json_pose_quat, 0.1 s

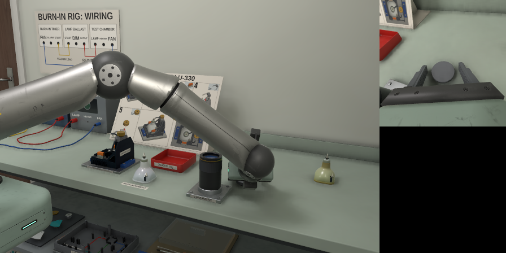R 531 528 21, -32 78 -53, 93 38 0, 75. Base. Camera 775 -348 405, -42 87 -26, 90 44 2
{"arm": {"position": [0.531, 0.528, 0.021], "rotation": [0.400, -0.489, -0.727, -0.270], "gripper": 0.075}, "base": [0.000, 0.000, 0.000]}

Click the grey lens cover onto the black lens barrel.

{"arm": {"gripper": 0.044}}
